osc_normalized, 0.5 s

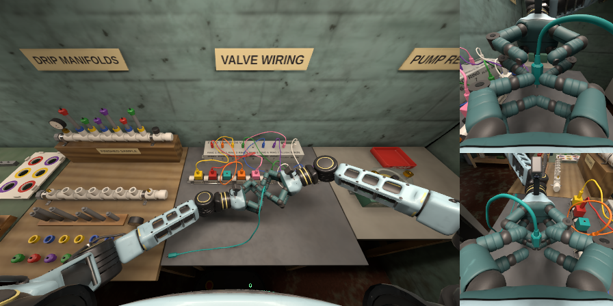R 386 -116 145, -15 89 -44, 99 17 0, 22, tips 19 -19 109, 19 19 109, -19 19 109, -19 -19 109. L 390 -131 124, 18 -98 -2, -98 -18 1, 4, tips 19 11 108, 19 -9 109, -19 -5 108, -19 5 108. Base. Head 0 49. Camera 131 -1 649, 66 0 -75, 0 -100 0

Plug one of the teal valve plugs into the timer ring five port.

[0.000, 0.000, 0.000, 0.000, 0.000, 0.000, 0.60, 0.000, 0.000, 0.000, 0.000, 0.000, 0.000, 0.000, 0.000, 0.000, 0.000, 0.000, 0.000, 0.000, 0.000, 0.000, 0.000, 0.000, 0.000, 1.00, 0.000, -0.011, -0.013, 0.000, 0.022, -0.022, 0.000, 0.017, -0.022, 0.000, -0.018, -0.022, 0.000, 0.000, 0.000, 0.000, 0.000]
